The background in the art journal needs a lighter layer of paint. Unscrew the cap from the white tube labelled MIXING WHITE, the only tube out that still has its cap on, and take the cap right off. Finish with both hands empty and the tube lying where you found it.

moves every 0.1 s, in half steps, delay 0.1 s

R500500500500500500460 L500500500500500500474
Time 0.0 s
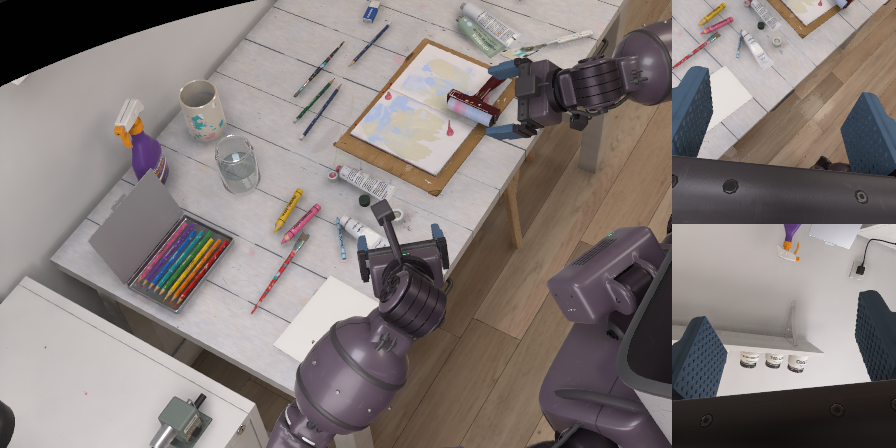C555 R528830537418550528490537407094e643828557 L487814462492550586599498510094e440847381

R496508510498490498460 L495518520498494498500
R487522526492476496460 L486544552494484498500
R481532539488468494500 L482562574492478496500
R481532543488464494460 L482566578492478496500
R483528540490464494473 L482564574492478496500
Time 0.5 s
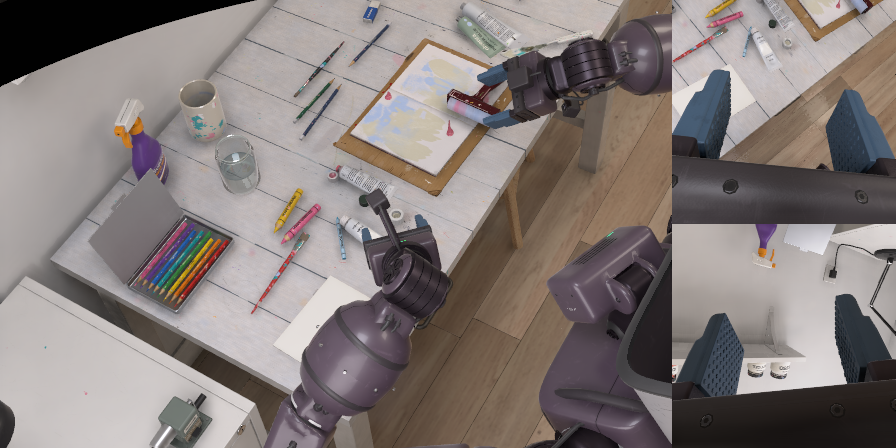C555 R525834543417555510509531405060e645832556 L485824474483554582598497522068e441850387

R483530538490464494500 L482564576492478498500
R483532540490464494500 L482566576492478496500
R483532540490464494500 L482570574492478496500
R483530538490464494500 L482570572492478496500
R483530538488464492500 L484570572492478498500
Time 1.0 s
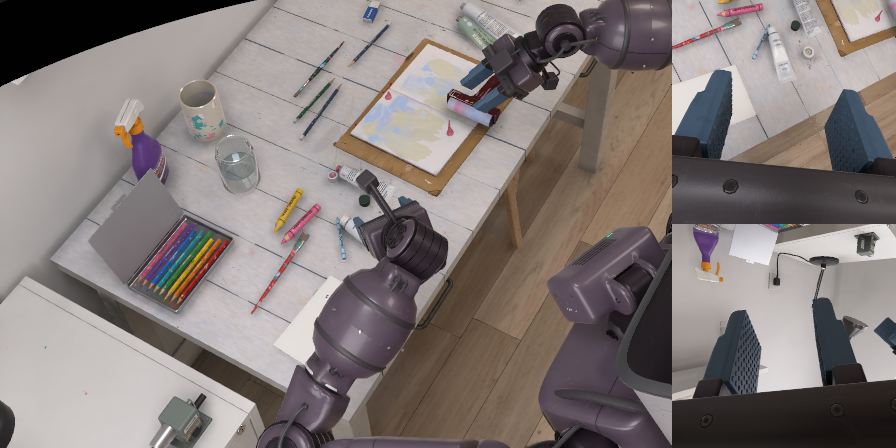C555 R520843554424559473545519413040e640830559 L479844495468562572590496543068e447858403

R485528534490468494500e460468515 L484564562494480498500e513514528
R489520528492474496500e466470511 L489552548496484498500e519520533
R493516522494480496500 L491540538496488498500
R493518524494480496500 L493544540496488498500
R487524530492474496500e449586523 L487556550494486498500
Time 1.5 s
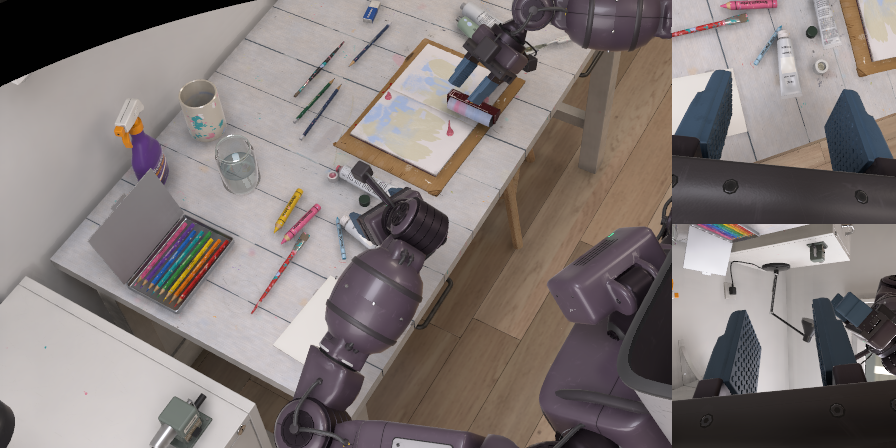C555 R517848561435560453564510424040e632826561 L476857507460566564584497555068e451862411

R485528534490468494500e427602524 L486568558494482496500
R483532536488466492500 L486574564494482496500e527508543
R483528534486470490500 L486576564494482496500e523492545
R491518520473502469500 L488574562494482498500e525482549
R498508508460540441500 L488576562492482498500e529482551
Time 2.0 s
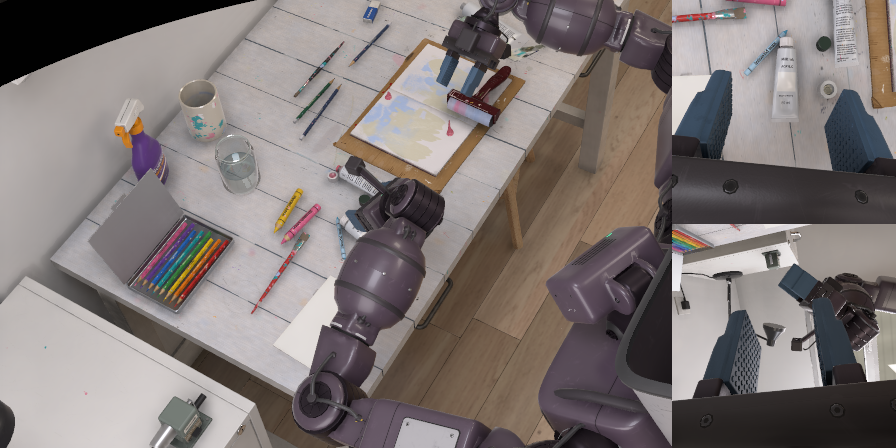C555 R513854570454557432582497442040e614846567 L472876523453570553573498568068e457864422

R502500502452560427500 L490568558494482498500e529474551
R500498500454562427500 L491560548496484496500e529480547
R500502502469540451500 L493538530
R500500500489516482500 L498514512498498498500
hold
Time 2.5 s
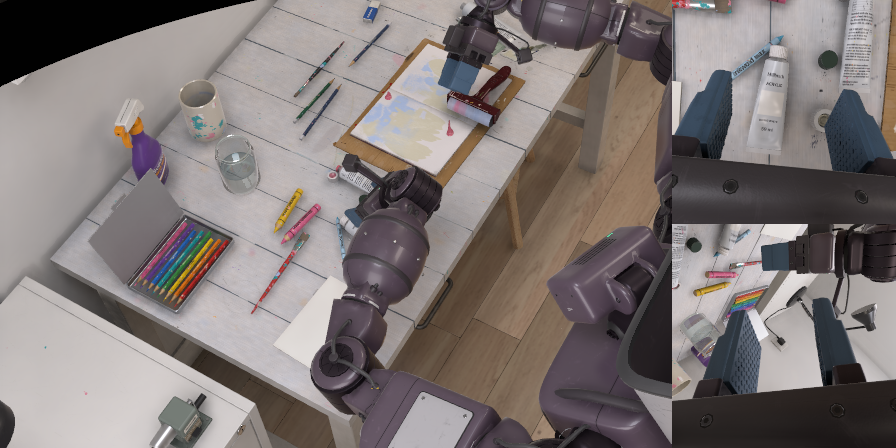C555 R513855571456557431534439428040e612840567 L470891535448574543564500577068e464860433

L502496500500500500500
R500502502 L498504500500500500496
L488540510e502504502
L475576517500502500500e506506504
L477590517500502500496e512520504
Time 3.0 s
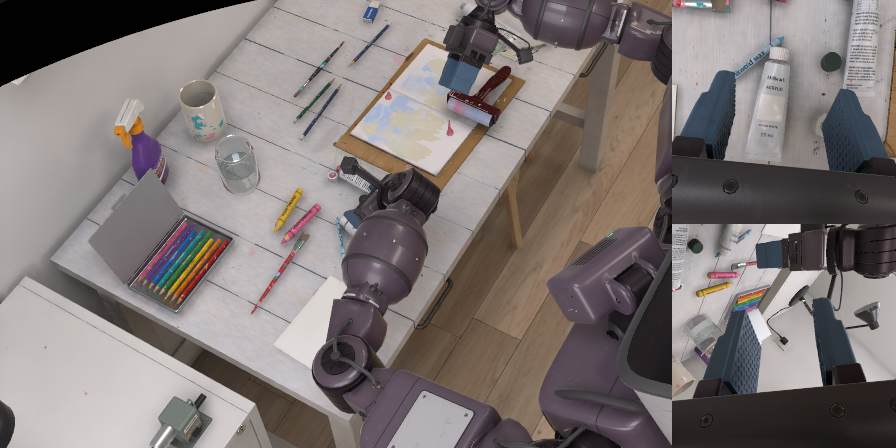C555 R513855571456558431534440428040e612840567 L467899537448574543565500576064e465861434

L486584510e516530502
L494568504500500500496e512520502
L498548502e506500504
L500528500502500500496e502494504
L502514500e502500500
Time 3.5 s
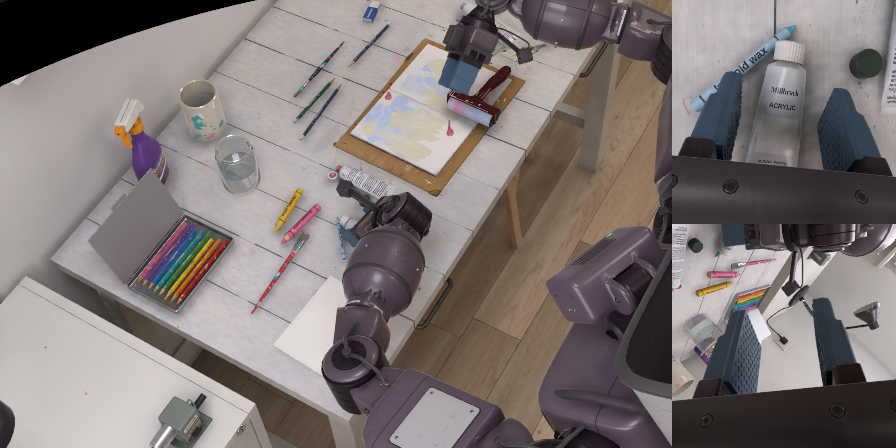C555 R513855571456558431534440428040e612840567 L465915538448574544565500576052e468864436

L500506500500500500496
hold
L500500500500500500496
hold
L498500500500500500496
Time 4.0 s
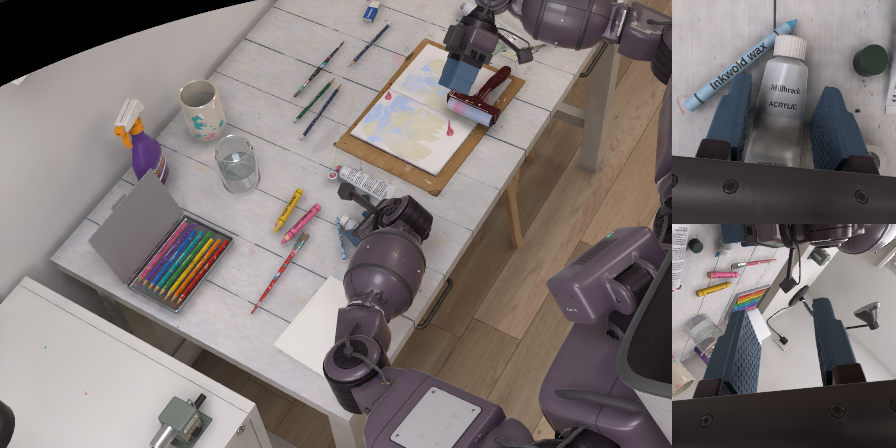C555 R513855571456558431534440428040e612840567 L465916538448574544565500576044e468864436

hold
L500500500500500500496
hold
L500500500500500500496
L500500500
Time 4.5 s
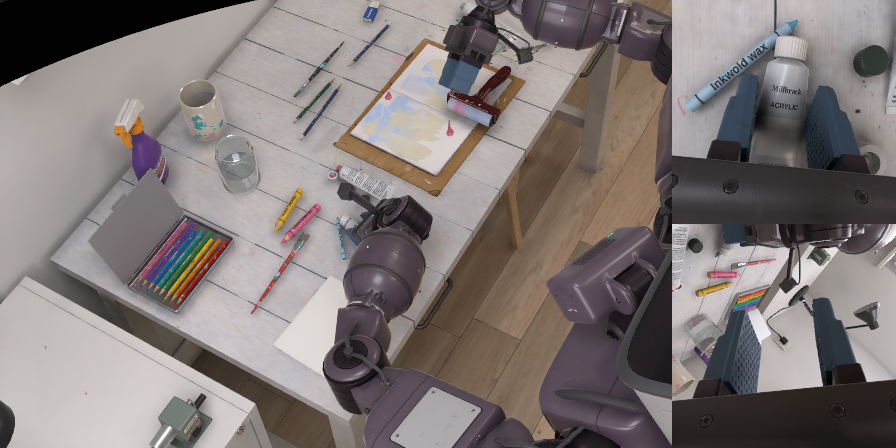C555 R513855571456558431534440428040e612840567 L465916538448574544565500576035e468865436

L500494500500500500496
L500472500500500500505
R500500500494506494500 L502448500500504500500
R500498498477528467500 L508434502504512500500
R500500498462550439500 L514436502508520500500
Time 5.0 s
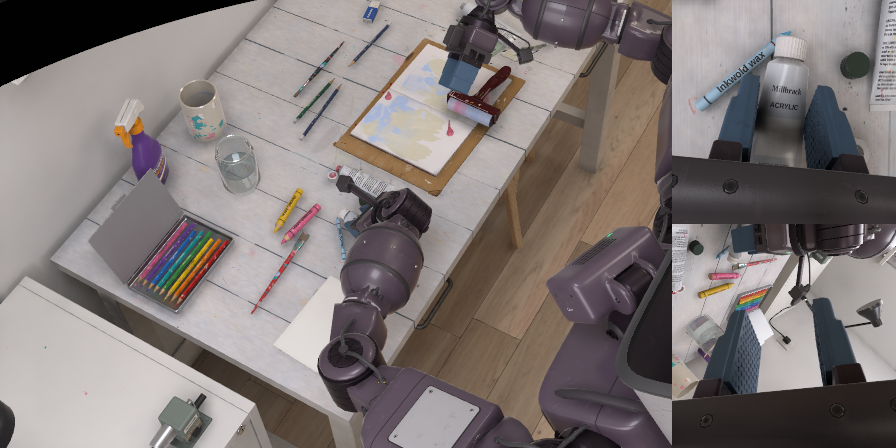C555 R513855571456557431521432430040e612839567 L466906538450573547568499574035e465860434

R500500500454560429500 L518452505512528502500
R500500500452562427500 L522470507512534502500
R500500500450564427500 L524480507514536502500
R500500500452562427500 L524478507514534502500
R500500500452562427500 L524478505514534502500
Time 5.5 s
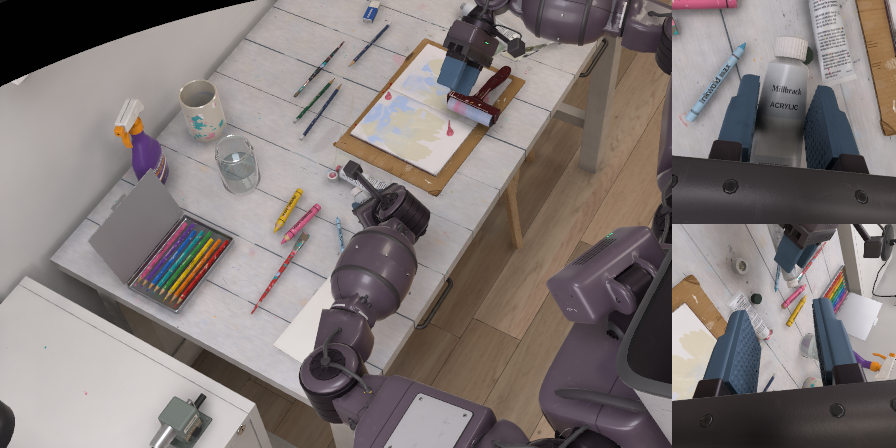C555 R513855571456557431445422471040e613834567 L471898539464567565585494553035e460858429

R500500500452562427500 L526476505514536502500e481488477
R500500500452562425500 L524478503514536502500e481486477
R500500500452562425500 L526478505514536502500
R500500500452562427500 L526480503512534500500
R500500500452562427500 L526478503512534500500
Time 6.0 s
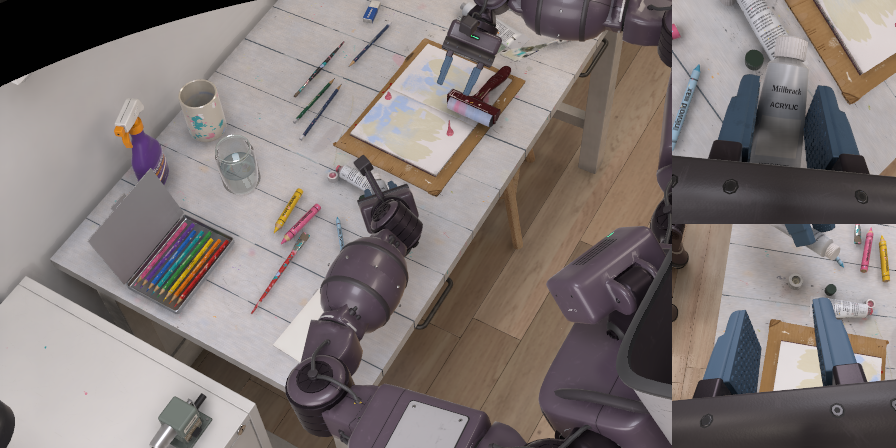C555 R513855571456557431410479539040e613829567 L478892541487557581597491522035e455855423

R500500500452564427500 L526476503514536502500
R500500500452564427500 L528478503514536502500e488468494
R502500500452562427500 L526480503514534502500e490456498
R496504494456556433500 L526478503512536502500e492444504
R481524471473534459500 L528480501512536502500e496430512
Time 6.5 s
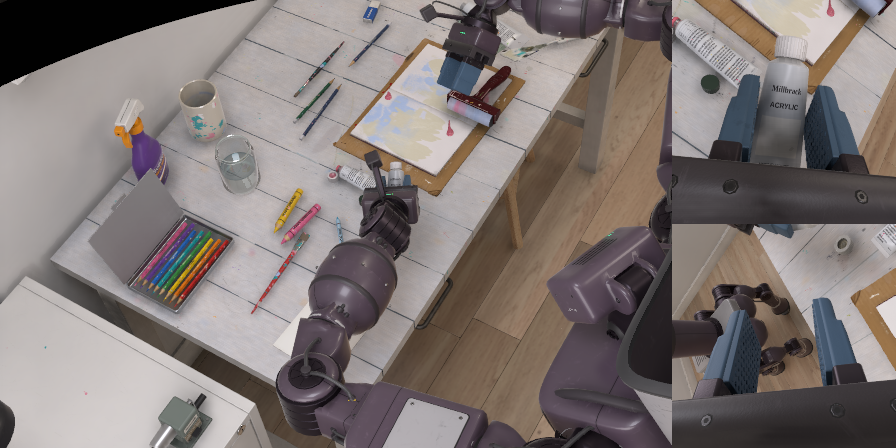C555 R513855571456558431459555572040e613825567 L485886541514546588599493489035e452849421

R465544449 L528480501512536500500
R462554439 L530480501512536500500
R464548441 L528476501514534502500
R470540447 L526478497514534502500
R475532459 L522482497510532502500
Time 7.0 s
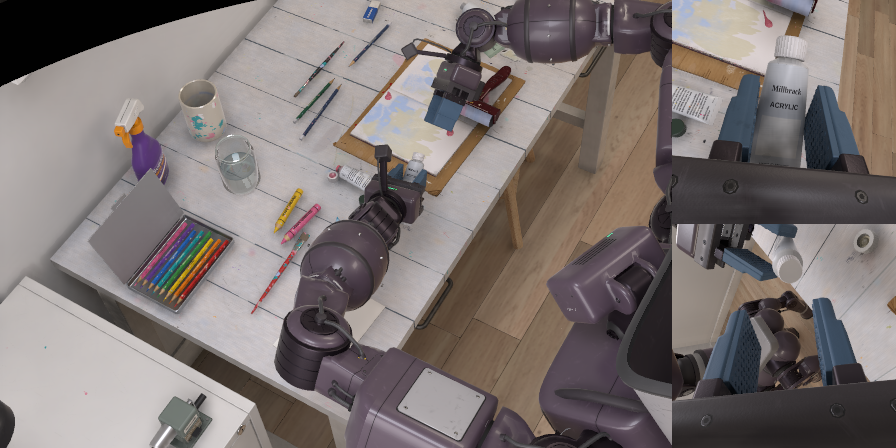C555 R504867556456558431473565571040e608830568 L493880541544535583589498454035e456822429

R487518480 L516490498506520502500
R496504494 L508496500
hold
hold
hold
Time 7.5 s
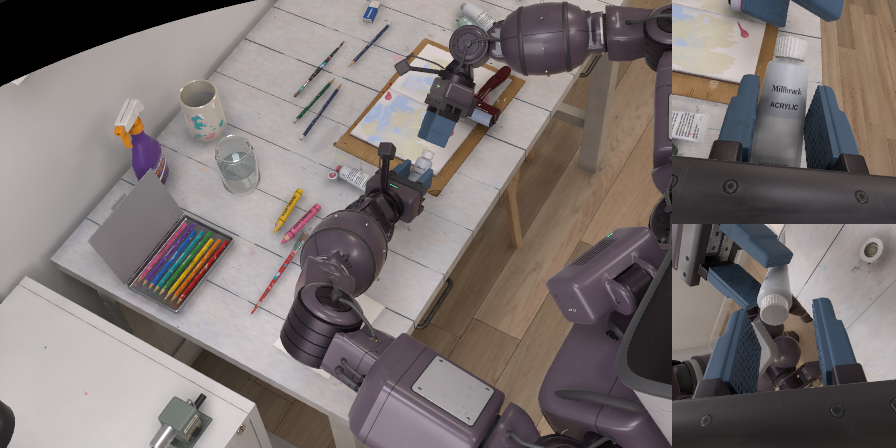C555 R502869553456558431473565571040e607831568 L495878541551533580584500446035e459818432

R500500498500500500496 L500500500
R494504486500498498500
R489510474502496496500
R487512472502496496505
R489510480500498498505
